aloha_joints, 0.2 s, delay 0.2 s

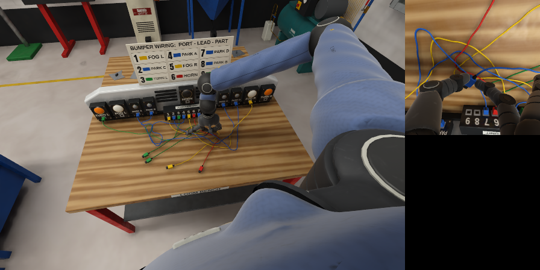R joints 82 55 -114 109 -65 -25 81, 656 -406 935, 12 -14 -98, 48 87 -7, 65, tips 0 -17 174, 15 127 155, -15 15 178. Torso joints 944. Base. Head -30 53. Camera 121 -46 1752, 52 -30 -80, -51 -86 0
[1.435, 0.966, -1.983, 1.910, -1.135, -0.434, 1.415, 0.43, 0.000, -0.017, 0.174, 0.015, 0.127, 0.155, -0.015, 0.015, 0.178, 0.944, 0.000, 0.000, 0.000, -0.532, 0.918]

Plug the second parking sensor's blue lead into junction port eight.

[1.439, 1.055, -1.987, 1.836, -0.937, -0.352, 0.754, 0.33, 0.000, -0.009, 0.172, 0.015, 0.126, 0.155, -0.015, 0.002, 0.174, 0.944, 0.000, 0.000, 0.000, -0.531, 0.918]
